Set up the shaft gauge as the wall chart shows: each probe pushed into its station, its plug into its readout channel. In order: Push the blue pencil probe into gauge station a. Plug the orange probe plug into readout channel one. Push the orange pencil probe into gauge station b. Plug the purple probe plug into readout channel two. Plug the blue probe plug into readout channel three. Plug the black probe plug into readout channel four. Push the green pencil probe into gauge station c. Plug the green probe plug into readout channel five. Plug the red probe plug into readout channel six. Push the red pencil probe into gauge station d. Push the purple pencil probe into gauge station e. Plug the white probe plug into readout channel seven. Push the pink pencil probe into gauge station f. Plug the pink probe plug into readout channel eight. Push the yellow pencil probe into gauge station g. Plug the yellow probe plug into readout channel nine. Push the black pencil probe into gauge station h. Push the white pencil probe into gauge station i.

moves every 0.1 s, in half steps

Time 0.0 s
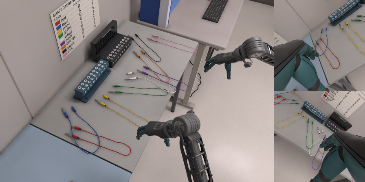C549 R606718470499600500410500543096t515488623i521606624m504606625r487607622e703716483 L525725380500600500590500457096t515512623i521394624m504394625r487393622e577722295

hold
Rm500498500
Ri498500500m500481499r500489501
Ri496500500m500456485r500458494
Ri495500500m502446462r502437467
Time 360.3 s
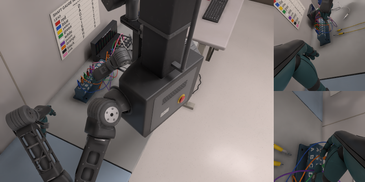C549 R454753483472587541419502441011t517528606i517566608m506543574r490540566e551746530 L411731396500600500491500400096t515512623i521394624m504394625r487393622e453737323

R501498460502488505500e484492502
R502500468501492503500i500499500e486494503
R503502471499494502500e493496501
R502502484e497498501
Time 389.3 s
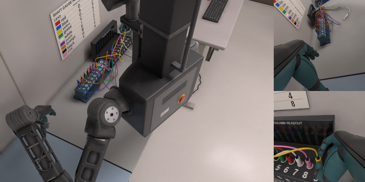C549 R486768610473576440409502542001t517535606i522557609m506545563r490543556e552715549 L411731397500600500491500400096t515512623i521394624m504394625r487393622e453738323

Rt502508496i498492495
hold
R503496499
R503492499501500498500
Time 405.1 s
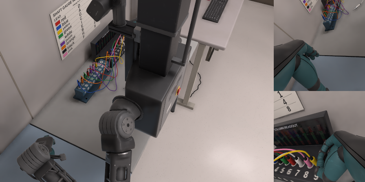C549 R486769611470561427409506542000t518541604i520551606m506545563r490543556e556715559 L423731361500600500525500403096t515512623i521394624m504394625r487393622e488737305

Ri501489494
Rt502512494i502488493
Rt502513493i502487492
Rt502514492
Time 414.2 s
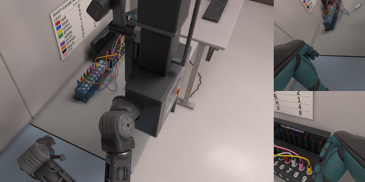C549 R492755617478586453405493531011t518528606i517566608m507543574r490540566e554732552 L423731361500600500525500403096t515512623i521394624m504394625r487393622e488737305

R516516502493508495500e488516491
R511510500e491512494
R504504500499502497500
R500500500
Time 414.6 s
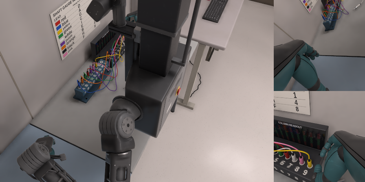C549 R494757617478585451406496535011t518528606i517566608m507543574r490540566e552735550 L423731361500600500525500403096t515512623i521394624m504394625r487393622e488738305

hold
hold
R499504502506496500500
R499508504513492499500
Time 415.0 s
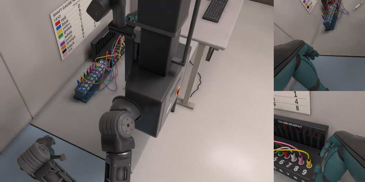C549 R494758617479586454406495533011t518528606i517566608m507543574r490540566e552735550 L423731361500600500525500403096t515512623i521394624m504394625r487393622e488738305

R497512507518488498500
R496516509520486497500
R496518509525484497500
R496518509527482498500
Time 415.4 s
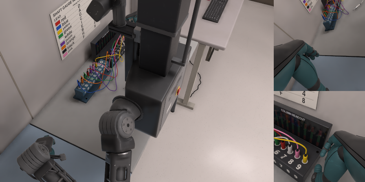C549 R494761619485593465403493523011t518528606i517566608m507543574r490540566e552735550 L423731361500600500525500403096t515512623i521394624m504394625r487393622e488738305

R498520510527482498500
R497522512529482497500
R496522509529480497500
R496522509529480497500
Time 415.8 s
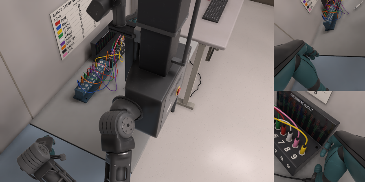C549 R493767623492599487400492505011t518528606i517566608m507543574r490540566e553735550 L423731361500600500525500403096t515512623i521394624m504394625r487393622e488738305

R496522509529482497500
R496522509529482498500
R498524510527482498500
R498522510527482496500
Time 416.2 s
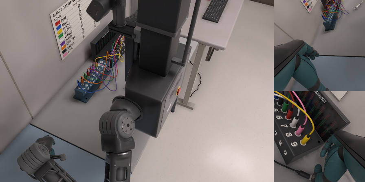C549 R493772626495600507401495490011t518528606i517566608m507543574r490540566e554737548 L423731361500600500525500403096t515512623i521394624m504394625r487393622e488738305

R498518510525484497500
R499516508522486498500
R498514506518490498500
R499510504513492499500
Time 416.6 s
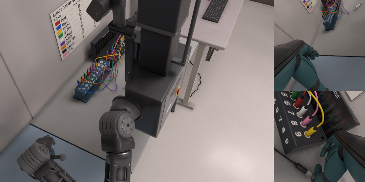C549 R492775628495597522402499480011t518528606i517566608m507543574r490540566e556739546 L423731361500600500525500403096t515512623i521394624m504394625r487393622e488738305

R499506502
hold
hold
hold
R507512499500502500500
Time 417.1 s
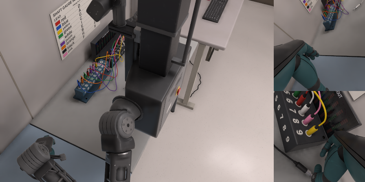C549 R492775628495597524402500479011t518528606i517566608m507543574r490540566e556739546 L423731361500600500525500403096t515512623i521394624m504394625r487393622e488738305

R514526497500504500500
R519536497500504500500
R517536496500504500500
R512536498
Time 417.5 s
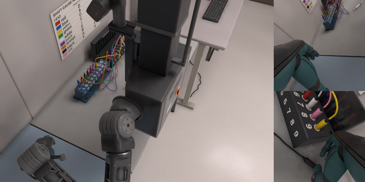C549 R496782628495597524402500482011t518528606i517566608m507543574r490540566e558742544 L423731361500600500525500403096t515512623i521394624m504394625r487393622e488738305

R504532500
R500526500
R500518500
R500510500
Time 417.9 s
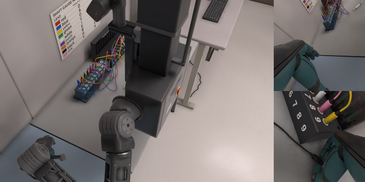C549 R496788628496597524402500482011t518528606i517566608m507543574r490540566e557743542 L423731361500600500525500403096t515512623i521394624m504394625r487393622e488738305

hold
hold
Rt500505500i501495500
hold
Ri501495500
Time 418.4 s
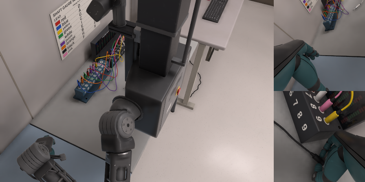C549 R496788628496597524402500482006t518531607i518562607m507543574r490540566e557743542 L423731361500600500525500403096t515512623i521394624m504394625r487393622e488738305

Ri500495501
Rt500501500
Rt500502500i500495500
Rt500501498i500498498
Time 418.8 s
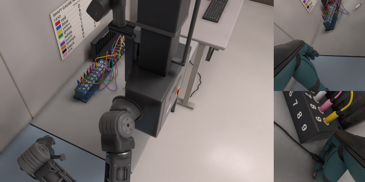C549 R496788628496597524402500482002t518533607i518558608m507543574r490540566e557743542 L423731361500600500525500403096t515512623i521394624m504394625r487393622e488738305

Rt501508495i502493495m500500497r500500498
Rt502513492i503488492r500500497
Rt501512494m500500497r500500497
Rt500506497i501493496m500500497r500500497
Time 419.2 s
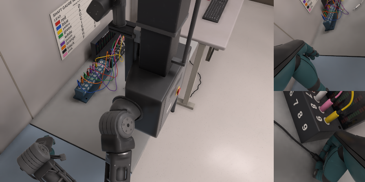C549 R497788628496597524402500482000t518535605i519557607m507543571r490540563e557743542 L423731361500600500525500403096t515512623i521394624m504394625r487393622e488738305

Rt500503499i501495498m500500497r500500497
Rm500500497
Rm500500497r500501497
Rm500500497
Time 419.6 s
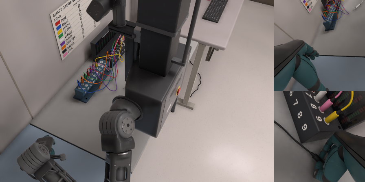C549 R496788628496597524402500482001t518535605i519557607m507543568r490541560e557743542 L423731361500600500525500403096t515512623i521394624m504394625r487393622e488738305

hold
Rm500500497r500501498
hold
hold
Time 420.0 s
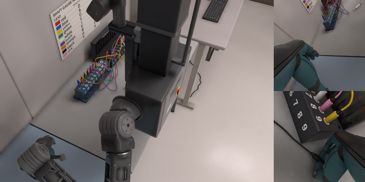C549 R496788628496597524402500482001t518535606i519557607m507544564r490542557e557743542 L423731361500600500525500403096t515512623i521394624m504394625r487393622e488738305

R500488500i501494497m500501499r500501499
R502476501
R509468504500498500500t500506498i501492497m500501499
R520466508500492500500
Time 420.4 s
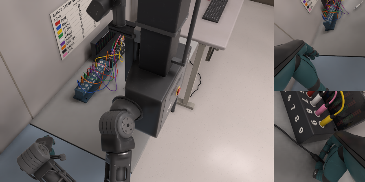C549 R497784628495597524402500482001t518534606i518557608m507545563r490543556e558742543 L423731361500600500525500403096t515512623i521394624m504394625r487393622e488738305

R533478513500482500500
R543494517500476500500
R537514515500482500500
R524528510500490500500
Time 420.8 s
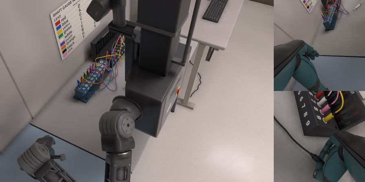C549 R505782631492597524405500468001t518534606i518557608m507545562r490543556e559738547 L423731361500600500525500403096t515512623i521394624m504394625r487393622e488738305

R512534503
R502528501500498500500t500505498i501494497
R500516500t500502499i500498499
Rt500499500i500501500
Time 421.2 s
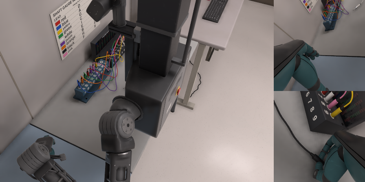C549 R506788631491597523406500466002t518534606i518557608m507545563r490543556e557738547 L423731361500600500525500403096t515512623i521394624m504394625r487393622e488738305

Rt500497501i500502500
Rt500498500
hold
R498502499502500501500
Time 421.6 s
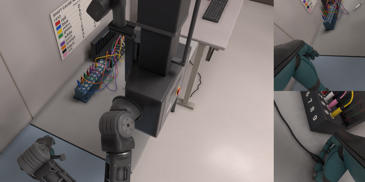C549 R506788631491597523406500466005t518532607i518558608m507545563r490543556e558738547 L423731361500600500525500403096t515512623i521394624m504394625r487393622e488738305

R498502499513500505500
R499502497526500510500
R502502494532500513500
R501502496532500513500
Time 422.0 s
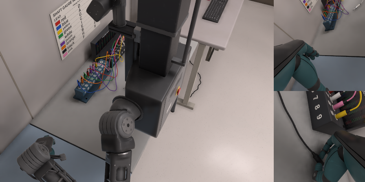C549 R506788632486591539406500466005t518532606i518558608m507545563r490543556e563744540 L423731361500600500525500403096t515512623i521394624m504394625r487393622e488738305

R501504496532500511500
R501504498534500511500i499501501
R499504497533500513500
R499504497533500513500
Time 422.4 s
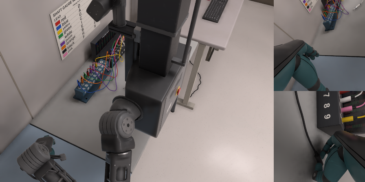C549 R506787632478575562406499466005t517532606i518558608m507545563r490543556e566751530 L423731361500600500525500403096t515512623i521394624m504394625r487393622e488738305

R499504497533500513500
R499504497530500510500i499501501
R499506497519500506500
R500506500
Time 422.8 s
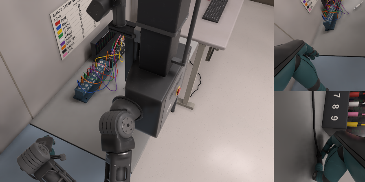C549 R506787632474561574406500467005t517532606i518559608m507545563r490543556e566757522 L423731361500600500525500403096t515512623i521394624m504394625r487393622e488738305

Ri499502501
hold
R498506499t500505500i500495500m499499512r500497510
hold
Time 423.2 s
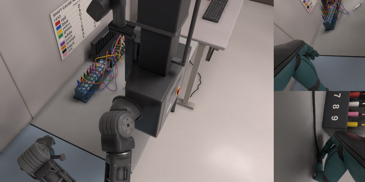C549 R506787632474561575406500467003t517533606i518559608m507544565r490542558e566757522 L423731361500600500525500403096t515512623i521394624m504394625r487393622e488738305

Rt500501500i500499500
Rt501505497i501495497m500500501r500500501
Rt502512493i502490493m500500497r500500497
Rt502516491i503485490
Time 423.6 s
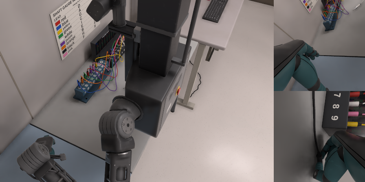C549 R506787632474561575406500467001t517534606i518558608m506543572r490540564e566757522 L423731361500600500525500403096t515512623i521394624m504394625r487393622e488738305

Ri503485491m500500497r500500497
Rt502516491i503484491m500500497r500500497
Rm500500497
R501506498m500500497r500501497
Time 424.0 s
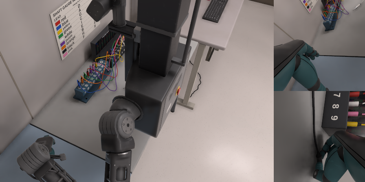C549 R506787632474561575406500467001t517534606i519557608m506543568r490540560e566757522 L423731361500600500525500403096t515512623i521394624m504394625r487393622e488738305

R500494500
R502478501m500500497r500501497
R500452504t502515492i502486491m500500497
R500432506t502510494i501490494r500501498
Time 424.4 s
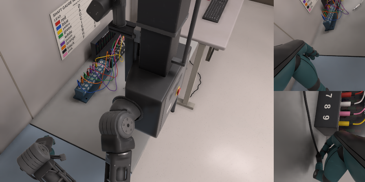C549 R506780633474561574406500467001t517534607i519557608m506543564r490542557e568756523 L423731361500600500525500403096t515512623i521394624m504394625r487393622e488738305

R508416501494502500500t501507496i500493496m500501498
R518408492485504500500i501493496r500501499
R530408480476508501500t501508496m500501499r500501499
R533412466470512501500t501509495i502492495
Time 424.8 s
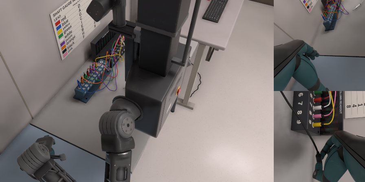C549 R511760629476571567404495471002t518534607i518557608m506545563r490543555e573751527 L423731361500600500525500403096t515512623i521394624m504394625r487393622e488738305

R516428444467514502500t501511494i502491494
R491446425465514501500t501512493i502489493
R472464414465514501500t501514492i502488492
R460476411464514503500t502515491i503486492
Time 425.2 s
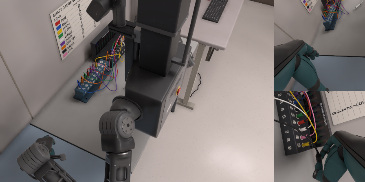C549 R509750614481584551402489482002t518534607i519557608m506545563r490543555e577749525 L423731361500600500525500403096t515512623i521394624m504394625r487393622e488738305

R454482411464512503500t502517490i503485491
R453484412465512501500
R453484412465512501500
R455484413464514503500i503485490
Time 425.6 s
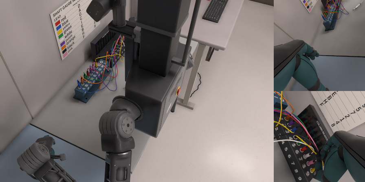C549 R498747591484595527401484497002t518534607i518557608m506545563r490543555e577751524 L423731361500600500525500403096t515512623i521394624m504394625r487393622e488738305

R455484413464514503500
R455482413464512503500
R455482413464512503500
R455484413465512501500e475514497
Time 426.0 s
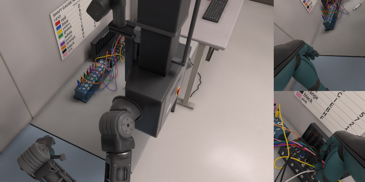C549 R488743571484599502402483511002t518534607i520557608m506545563r490543555e574753523 L423731361500600500525500403096t515512623i521394624m504394625r487393622e488738305

R455486413465512501500
R453486412464514503500
R455486413464514503500
R456486411465512501500
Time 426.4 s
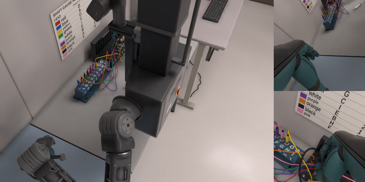C549 R478740551481596478404487525002t518534607i520557608m506545563r490543555e568756522 L423731361500600500525500403096t515512623i521394624m504394625r487393622e488737305

R455486413465512501500
R452486416464514503500
R437490432464514503500
R422498452465512501500
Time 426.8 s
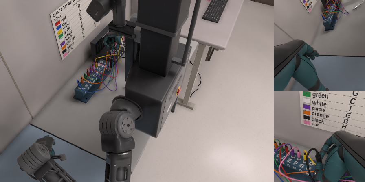C549 R467738535478588458407493535002t518534607i520557608m506545563r490543555e561759521 L424731361500600500525500403096t515512623i521394624m504394625r487393622e488737305

R412512484467512502500
R413530506471510503500e443514492
R443552503484506502500e472518474
R474566490
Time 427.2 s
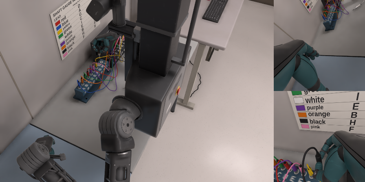C549 R449745532473578443409500542002t518534607i520557608m506545563r490543555e550762520 L423731361500600500525500403096t515512623i521394624m504394625r487393622e488737305

R493562486500502500500
R497544490t502515491i502487491
R500522496t501511494i501489494
R500508500t500509496i501492496
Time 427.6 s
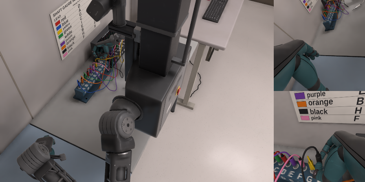C549 R449754530473578443410500543002t518534607i518557608m506545563r490543555e554764514 L423731361500600500525500403096t515512623i521394624m504394625r487393622e488737305

hold
hold
hold
hold
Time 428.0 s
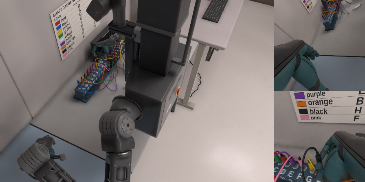C549 R449754530473578443410500543002t517534607i518557609m506545563r490543555e554764514 L423731361500600500525500403096t515512623i521394624m504394625r487393622e488737305

hold
hold
hold
hold
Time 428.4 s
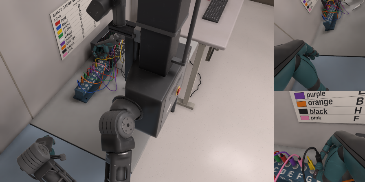C549 R449754530473578443410500543002t517534607i518557609m506545563r490543555e554764514 L423731361500600500525500403096t515512623i521394624m504394625r487393622e488737305

hold
hold
hold
hold
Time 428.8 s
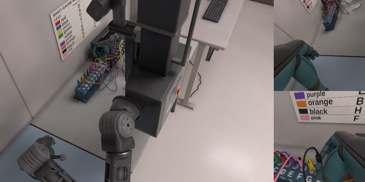C549 R449754530473578443410500543002t517534607i518557609m506545563r490543555e554764514 L423731361500600500525500403096t515512623i521394624m504394625r487393622e488737305

R497502501497500501500
R494504504494500500500
R496506505496500500500
R499506502
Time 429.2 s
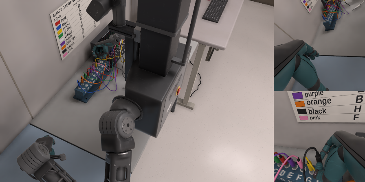C549 R448755531473576441410501543002t517534607i518557609m506545563r490543555e553764514 L423731361500600500525500403096t515512623i521394624m504394625r487393622e488737305

R500506500
R500504500
R500504500
R500506500
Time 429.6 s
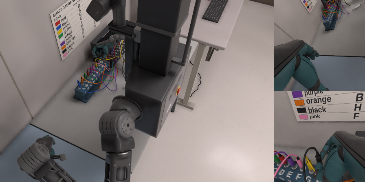C549 R448756531473576441410501543002t517534607i518557609m506545563r490543555e553764513 L423731361500600500525500403096t515512623i521394624m504394625r487393622e488737305

R500506500
R500506500
R500508500
R501510498
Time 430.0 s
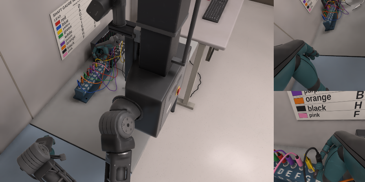C549 R448757531473576441410501543002t517534607i518557609m506545563r490543555e554764513 L423731361500600500525500403096t515512623i521394624m504394625r487393622e488737305

R501510498
R500510500
R500512500
R500500500t501511494i502489494
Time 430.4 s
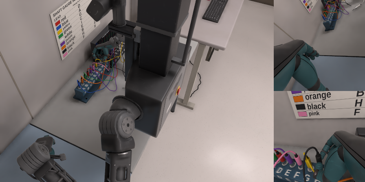C549 R448759531473576441410500543002t517534607i518557609m506545563r490543555e554765512 L423731361500600500525500403096t515512623i521394624m504394625r487393622e488737305

R501496498t501512493i502488493
Rt502512494
hold
hold
